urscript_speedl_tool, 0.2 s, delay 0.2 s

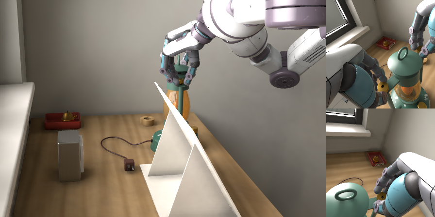R 51 335 1516, -13 96 -25, -88 0 47, 17, tips 21 39 153, 33 73 154, 9 79 155. L 66 337 1356, 8 97 25, 95 0 -33, 14, tips 21 -40 153, 34 -78 155, 8 -70 152. Base. Camera 598, 1 30 95, 100 -3 0

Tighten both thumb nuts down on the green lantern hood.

speedl(in_tool([0.000, -0.001, 0.003, -0.01, 0.01, 0.02]), a=5) # right
rq_move(253) # right
set_thumb([0.000, 0.000, 0.000]) # right
set_index([0.000, 0.000, 0.000]) # right
set_middle([0.000, 0.000, 0.000]) # right
speedl(in_tool([0.000, 0.000, 0.000, -0.01, 0.00, 0.03]), a=5) # left
rq_move(255) # left
set_thumb([0.000, 0.000, 0.000]) # left
set_index([0.000, 0.000, 0.000]) # left
set_middle([0.000, 0.000, 0.000]) # left
set_base([0.000, 0.000, 0.00])
